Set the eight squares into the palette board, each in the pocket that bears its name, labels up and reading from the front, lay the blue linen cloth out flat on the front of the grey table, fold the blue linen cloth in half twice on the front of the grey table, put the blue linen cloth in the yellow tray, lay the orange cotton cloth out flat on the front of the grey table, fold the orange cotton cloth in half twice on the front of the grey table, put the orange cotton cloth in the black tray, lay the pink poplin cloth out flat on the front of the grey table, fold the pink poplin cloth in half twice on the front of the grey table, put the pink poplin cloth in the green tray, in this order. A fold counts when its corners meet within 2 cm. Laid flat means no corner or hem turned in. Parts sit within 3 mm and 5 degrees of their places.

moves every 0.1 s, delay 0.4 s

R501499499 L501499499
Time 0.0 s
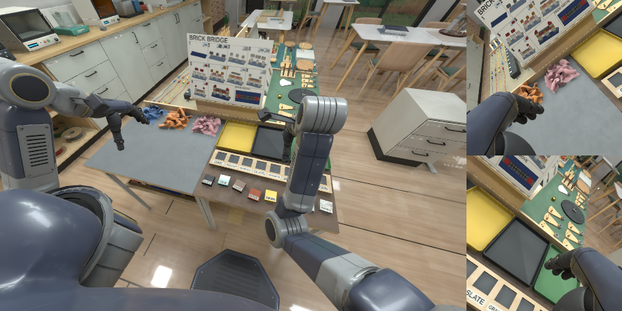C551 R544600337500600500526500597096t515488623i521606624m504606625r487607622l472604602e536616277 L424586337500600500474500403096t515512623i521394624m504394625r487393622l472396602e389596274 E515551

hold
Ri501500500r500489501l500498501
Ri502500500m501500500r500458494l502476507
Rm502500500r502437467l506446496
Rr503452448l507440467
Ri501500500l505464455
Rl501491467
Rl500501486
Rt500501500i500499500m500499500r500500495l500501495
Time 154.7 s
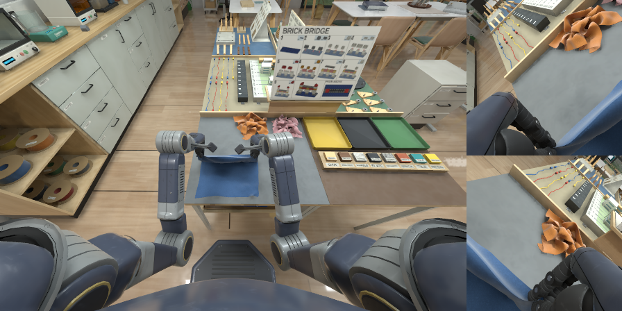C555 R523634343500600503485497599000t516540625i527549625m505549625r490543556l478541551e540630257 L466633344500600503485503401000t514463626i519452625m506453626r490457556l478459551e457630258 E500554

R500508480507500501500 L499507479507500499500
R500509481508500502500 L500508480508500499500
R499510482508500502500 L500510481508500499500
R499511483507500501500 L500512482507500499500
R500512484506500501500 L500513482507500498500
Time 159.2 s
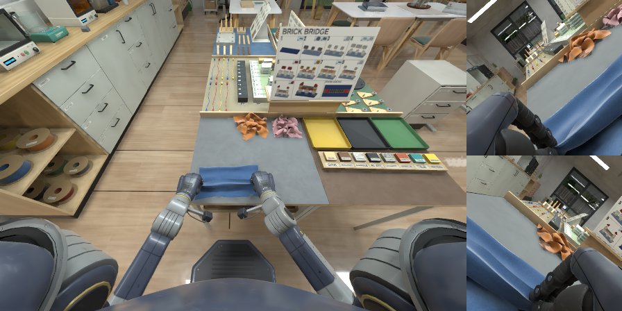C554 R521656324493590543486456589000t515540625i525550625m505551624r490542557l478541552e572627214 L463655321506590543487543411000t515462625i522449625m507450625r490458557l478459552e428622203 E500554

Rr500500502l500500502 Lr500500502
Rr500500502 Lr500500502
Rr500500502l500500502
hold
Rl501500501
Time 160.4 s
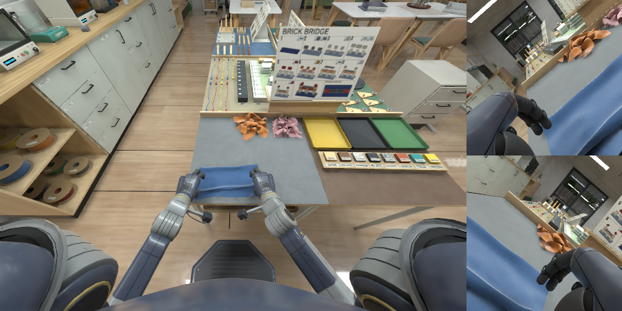C554 R521655323493590543486456589045t515517624i524577625m506577625r490540566l479540560e573627213 L463655320506590543487543411045t515483624i524423625m507423626r490459566l479461560e428622202 E500554

R505483498492500499500 L495481499492500501500
R505482501491500499500 L495480501491500501500
R505482501491500498500 L494481501491500502500
R505482500492500498500 L494482501492500502500
R504483500493500499500 L495484501493500501500
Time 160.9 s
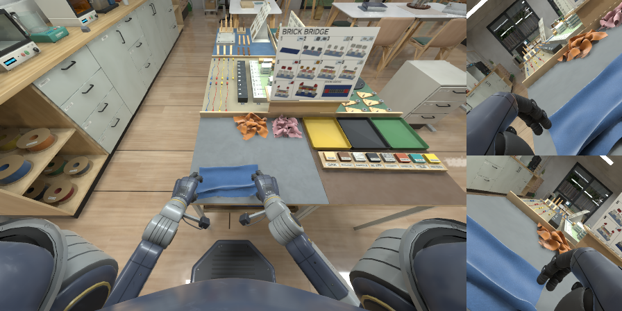C554 R522650317494592539486461591045t515517624i524577625m506577625r490540566l479540560e575625211 L462649315505592538487539409045t515483624i524423625m507423626r490459566l479461560e425618199 E500554

R503487500494500499500 L497488500494500501500
R502491500496500499500 L498492499496500501500
R502495500498500500500 L499495499498500500500
L499498499499500500500
hold
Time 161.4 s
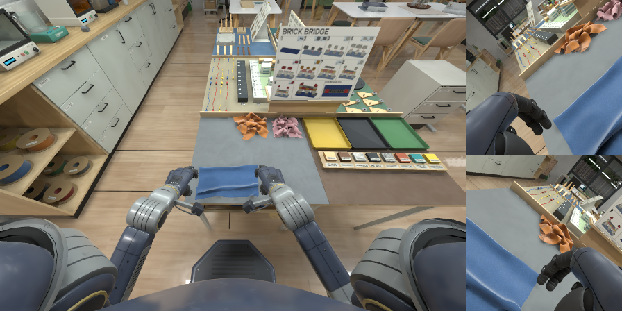C554 R525641317496597524485476596045t515517624i524577625m506577625r490540566l479540560e569630220 L459639314503597524486524404045t515483624i524423625m507423626r490459566l479461560e427626210 E500554

hold
R498502503499500500500t500501500i500499500m500499500 L502503503499500500500t500499500i500502500m500502500
R497506507498500499500t500510500i500490500m500490500 L504507506498500500500t500490500i500510500m500511500
R495510510496500499500t500511500i500488500m500488500 L506511508496500501500t500488500i500512500m500513500
R492514512495500499500t500510500i500488500m500488500 L508514510495500501500t500489500i500512500m500512499
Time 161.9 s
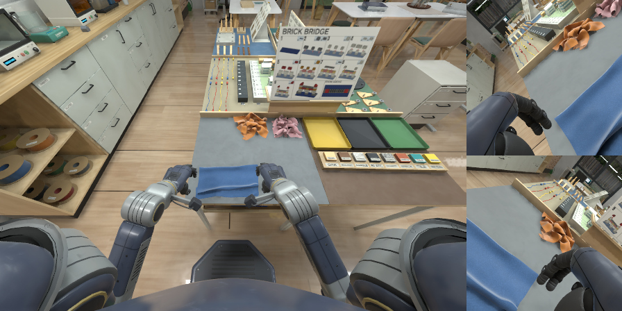C554 R526638317497598520485480597045t515517624i524577625m506577625r490540566l479540560e566632223 L458637314503598520486520403045t515483624i524423625m507423626r490459566l479461560e429629214 E500554

R490516514494500499500t500508500i500495500m500495500 L509516511494500501500t500497500i500506500
R489516515494500499500t500502500i500496500m500496500 L510517511494500501500t500497500i500503500m500503500
R490516515494500499500t500502500i500498500m500498500 L511517511494500501500t500499500m499500500
R491516515494500499500 L510518511494500501500t500494499i500504499m499503499r500500499l500500499
R491517514495500500500t501510497i499495498m500495498r500500498l500500498 L509519511494500501500t500498500i500501500m500501500r500501500l500501500
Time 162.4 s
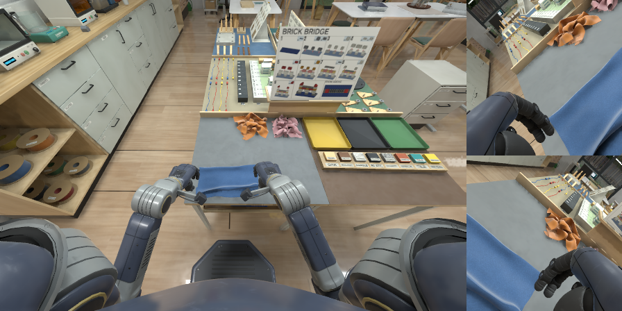C554 R523643321498599514485485598023t515527624i524565625m506565625r490540566l479540560e562635229 L460642318502599514486514402021t515472624i524435626m507436625r490459566l479461560e432632220 E500554

R492519511496500500500t500501500i500499500m500499500r500500499l500499500 L508519509495500501500t500495499i500503499m500503499l500500499
R495519506497500500500t501506499i499496499m500496499r500500498l500500499 L505519505t499501500i500499500m500499500r500500501l501500500
R498518501t499497502i500503501m500503501r500500501l500500501 L501518501
R499514499 L500513499t500502501m500498501l500500501
R500510498 L500508499
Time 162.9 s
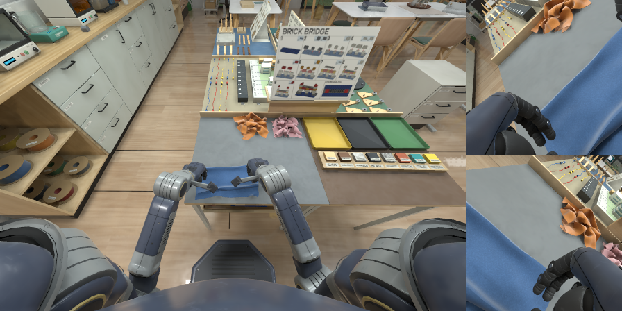C554 R518652329499600503484497599012t515533623i524560625m506560625r490540566l479540559e554637239 L465652324500600502486502401012t516467624i524440625m506440625r490460565l479461559e439636231 E500554

hold
hold
Rt500499500
hold
R500500498t500495500i500503500m500503500 L500500498t500504500i500495500m500496500
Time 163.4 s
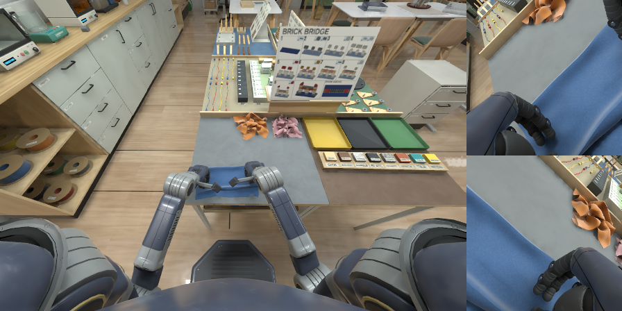C554 R516661330500600500484500599014t515533625i523561625m506561625r490540566l479539559e554637239 L467661325499600500486500401014t515468624i524439625m506439625r490460566l479461560e438635230 E500554

R501500493t501486500i500512500m500512500 L499500492t500512500i500487500m500488500
R502500487t501475499i500519500m500519500 L498499486t500520500i500480500m500480500
R503500485t501467497i500523500m500522500 L498499485t500523500i500477500m500478500
R502500487t500471497m500516500 L498501487m500484500
R501500491t499490499 L499501491
R501500494t499505501 L500501494
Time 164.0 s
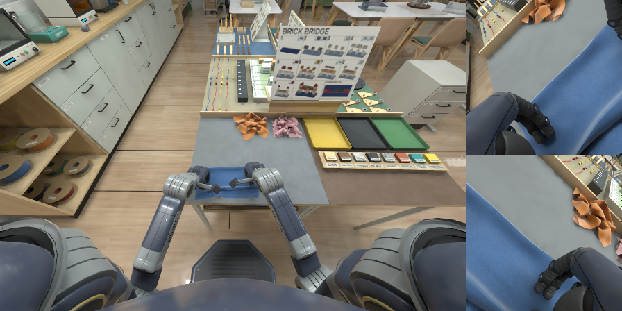C554 R516661329499600500485500599024t515528624i523566625m506566625r490540566l479539559e555637238 L466661324500600500486500401024t515473625i524434625m506433625r490460566l479461560e437635229 E500554

Rt500510503i500498500m500496500
R501499499t500515502i500494500m500492499r500500498l500500498
Rt501518501i500490500m500489499r500500497
Rt500512500i500494500m500493499r500500497l501500497
R500500499t500492499i500507500m500508501r500500502l500500502
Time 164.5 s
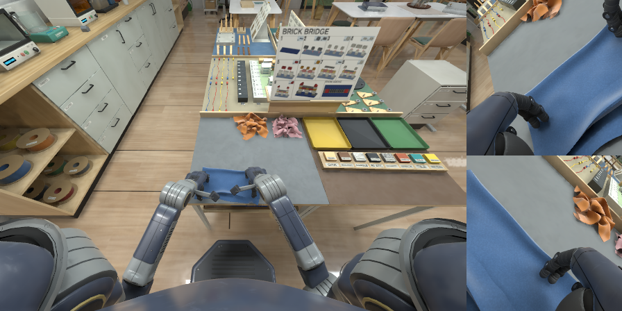C554 R517662324499600500484500599076t515498623i523589625m506589625r490540566l479539559e558636233 L466661318500600500486500401070t515495625i524411625m506411625r490460566l479461560e433633224 E500554

Rt500486499r500500502l500500502
Rt500486499r500500502
Rt500495500r500500501l500500501
Rt500501500
Rt500503500m500501500
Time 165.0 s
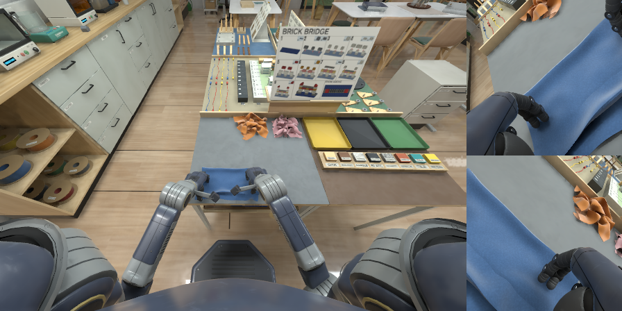C554 R518661324499600500485500599054t515513625i523582626m506581625r490540564l479539557e558636233 L466661318500600500486500401070t515496625i524411625m506410625r490460566l479461560e433633223 E500554

hold
Rm500501500
R500496499m500501500 L500495499
R500490499 L500487498
R500484500 L500482501
R501481501 L501481505
R502484504 L501484512
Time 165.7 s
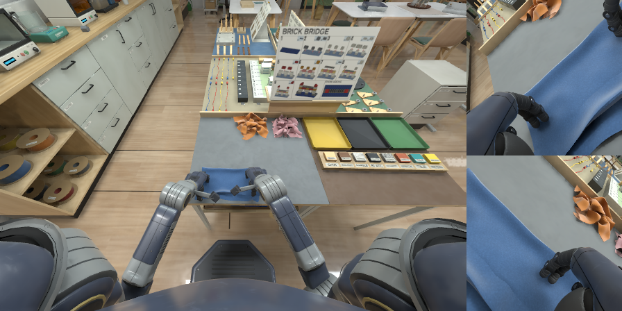C554 R518662323499600500484500599071t515504624i523589626m506589625r490540566l479539560e558636233 L466661318500600500486500401070t515496625i524411625m506410625r490460566l479461560e433633223 E500554

R503489510 L500490518
R503493515 L499495521
R502495518 L499497522
R503497518 L499498523
R504498517 L500498523
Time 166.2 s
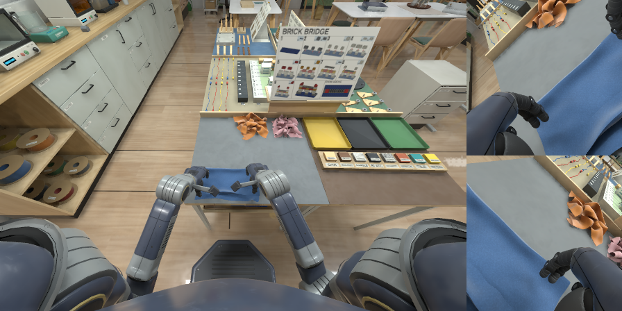C554 R518654324499600500485500599071t515504624i523589626m506590625r490540566l479539560e556637237 L466653321500600500486500401070t515496625i524411625m506410625r490460566l479461560e438635229 E500554

R504498515 L500498521
R504498512 L500499516
R503499508 L500499509
L500499503
hold
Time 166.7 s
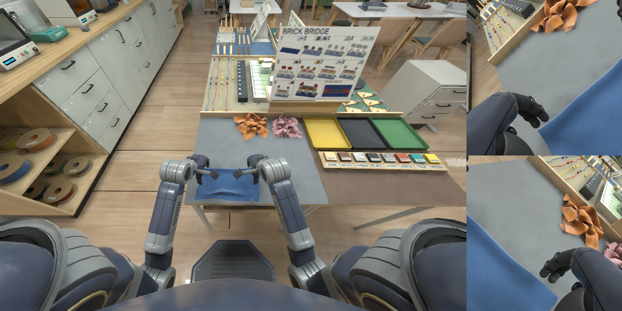C554 R520652334500600500484500599071t515504624i523589626m506590625r490540566l479539560e550637244 L466652333500600500485499401070t515496625i524411625m506410625r490460566l479461560e447637241 E500554

L500499499
Rt500501500m500499500 Li500502500m500501500
R500501499t500510500i500491500m500491500 L500502500t500491500i500510500m500509500
R501505498t500513500i500489500m500488500 L501505500t500489500i500513500m500512500
R502510498t500512500i500489500m500488500 L501510499t500489500i500513500m500512500
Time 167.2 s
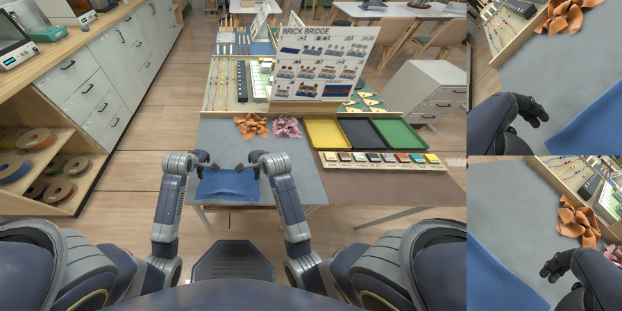C554 R521652338499600500484500599071t515504624i523589626m506590625r490540566l479539560e548637247 L465651338500600500486500401070t515496625i524411625m506410625r490460566l479461560e449637246 E500554

R503514498t500510500i500488500m500488500 L501515499t500490500i500511500m500512500
R503516498t500509500i500495500m500495500 L501517500t500491500i500505500m500505500
R502517499t500502500i500494500m500495500 L502515500t500497500i500503500m500505500
R501515500t500503500 L502512499t500496500
R501510499t500502499i500497499m500497499 L501508499t500497499i500502500m500503499r500500499l500500499
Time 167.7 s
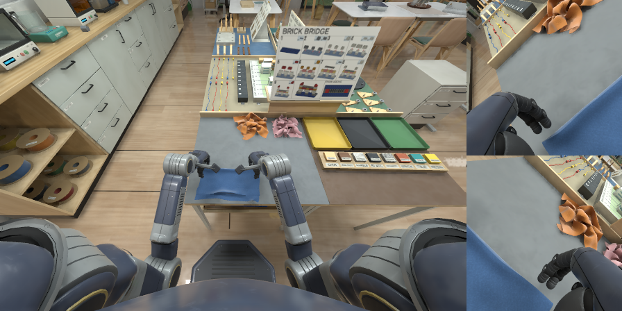C554 R521654337499600500484500599048t515516624i523579626m506578625r490540566l479539560e549637246 L466654338500600500486500401048t515485625i524424625m506422626r490460566l479461560e449637245 E500554

R501505499t500512497i500493498m500493498r500500498l500500498 L500505499t501487497i499507499m500506498r500500497l500500498
Rt500502500i500498500m500499500r499500500l501500500 Lt500497500i500501500m500502500r499500500l500500499
Rt500505500i500497500m500498500r500500499l500500499 Lt500495500i500502500m500503500r500500499l500500499
Rt501509498i499495499m500496499r500500497l500500497 Lt500495499i500502499m500504499r500500497l501500497
R500503499t500506499i500496499m500497499l501500497 Lt500497500i500502500m500503500r500500497
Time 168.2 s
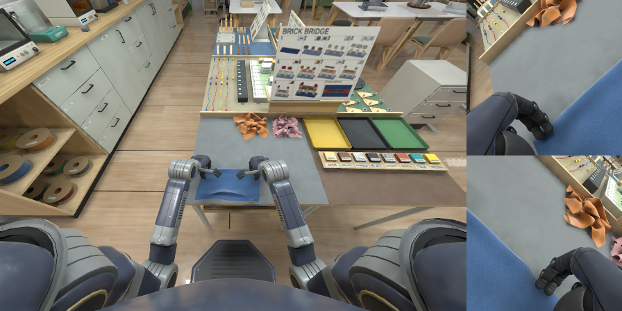C554 R522662337499600500484500599032t515523624i523569625m506570625r490540566l479539560e551637242 L466661339500600500486500401031t515477624i524430625m506431625r490460566l479461560e447637242 E500554

Rt500505499m500497499r500500497l501501497 Lt500495499i500503500m500503500r500500497
R500502498500500499500i500498500r500500497l501501498 Lt500495499i500503500m500503500r500500497l500500498
Rt500503500i500498500m500498500l500500498 Lt500494498i500504499m500504499l500499498
Ri500497500r500500497l500500498 Lm500504499r500500497l500499498
Rt500503500i500497500m500498501l500500498 Lt499497499l500499498
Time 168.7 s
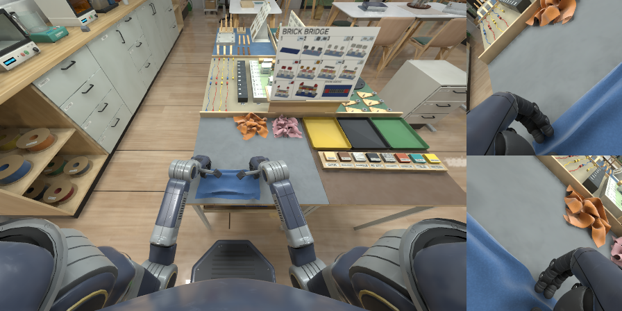C554 R522662338499600500485500599016t516533622i523563624m506564624r490540563l479539557e551637243 L466662339500600500486500401018t516468623i523435624m506436624r490460562l479461556e447637242 E500554

Rt500503499i500496500m500498500r500501498l500501498 Li500502500r500499498l500499498
Rt500504499m500497499r500501498 Lt500499500m500501500
Ri499496499l500501499 Lm500501500r500499499l500499499
Rm500498500r500501499l500501499 Lt500499500m500501500r499499499l500499499
Lt500498500i499501500m500501500
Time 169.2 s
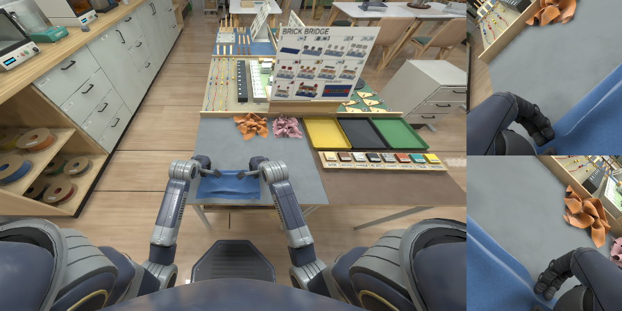C554 R522662338500600501485499599012t516535623i524562624m506561624r490540559l479540553e551637242 L466662339500600500486500401007t516462622i523439624m506440624r490460558l479460553e447637242 E500554

Rt499502500i500498500r499501499 Lm500501500r500499499
R501502499r499501499 Li500502500m500502500r500498499
Rt500503500i500497500m500499500r500502499 Lt500498500
Rm500498500 Li500502500
Rt500503499i500497499 Lt500498500i500502500m500502500
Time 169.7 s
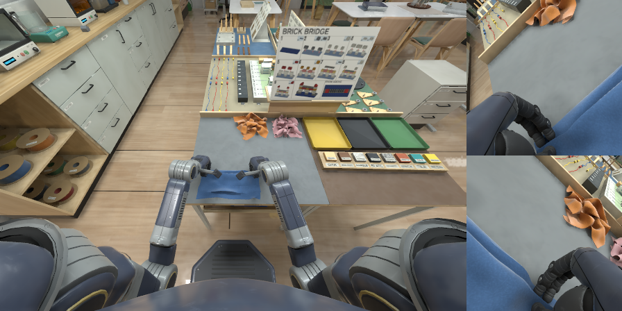C554 R522662338500600501485499599006t516538622i523559624m506558623r490541557l478542551e551637242 L466662339500600500486500401004t516460622i523441624m506442624r490458557l478458551e447637242 E500554

R501502498t500508497i499494498m499496499r500500501 L500499500t500493498i499505499m500504499
R501499498t501517494i498490497m499492497l500500501 L500498500t502484494i498509497m500508497r500501501l500500501
R501497498t502521491i498488496m499491496 L500497499t502480491i498511496m499510495
Ri498489496m500491496l501500500 L500497499t502480491i498511496
R500498499t502520491i498488495r499500499l500500499 Lm499509496r500499499l501500499
Rm499491496 Li499511496
L500500499t502480491i499512496
